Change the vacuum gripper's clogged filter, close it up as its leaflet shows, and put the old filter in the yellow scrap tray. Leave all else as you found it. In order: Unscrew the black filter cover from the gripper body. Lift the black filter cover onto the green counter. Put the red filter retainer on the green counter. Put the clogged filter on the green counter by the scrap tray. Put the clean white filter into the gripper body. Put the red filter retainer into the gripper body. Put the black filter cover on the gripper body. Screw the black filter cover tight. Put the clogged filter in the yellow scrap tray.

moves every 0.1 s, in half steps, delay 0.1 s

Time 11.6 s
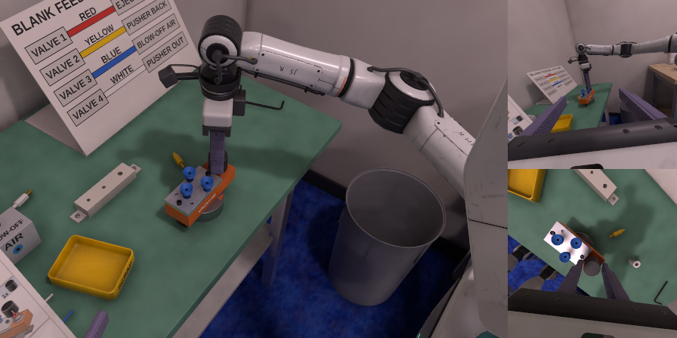C548 R495669405500600500522500598047e568617395 L482640308524507597597504476128e497672185

R500500500500610500500
R500500500500610500500
R500500500500608500500
R500500500500608500500
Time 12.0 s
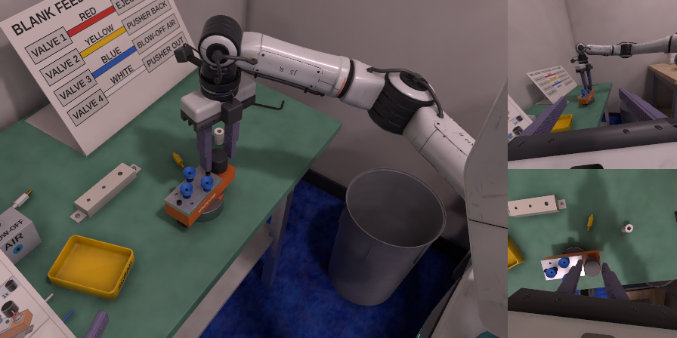C548 R495669406500600500582500558047e568617395 L482640308524507597597504476128e497672185

R500500500500610500500
R500500500500610500500
R500500500500602500500
R500500500500564500500
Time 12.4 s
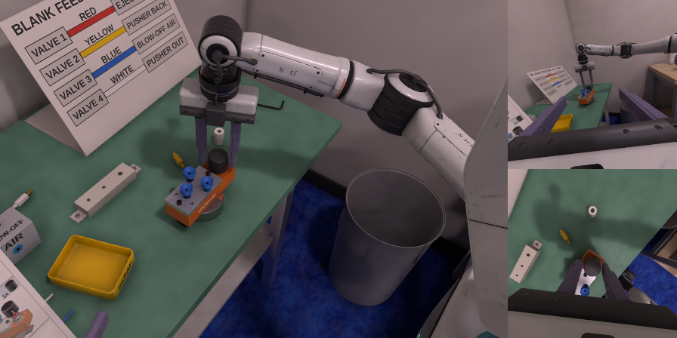C548 R495669406500600500595500470047e568618395 L482640308524507597597504476128e497672185

hold
hold
R500500500500500500486
hold
